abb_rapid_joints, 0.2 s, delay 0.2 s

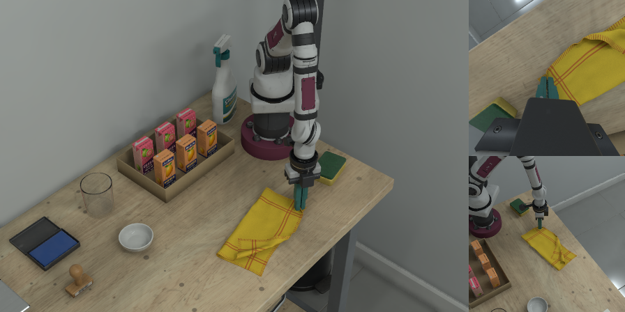R joints -10 32 134 -5 15 -6, 278 47 919, 0 0 -100, 22 -97 0, 2. Camera 1574 -197 2245, -75 4 -66, 6 100 0
MoveAbsJ [-9.7,32.4,134.0,-4.6,15.5,-6.3], vmax, fine, tool0;
g_MoveTo 2.1;

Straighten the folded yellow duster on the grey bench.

MoveAbsJ [-9.7,31.0,134.1,-5.0,16.9,-6.7], vmax, fine, tool0;
g_MoveTo 25.7;
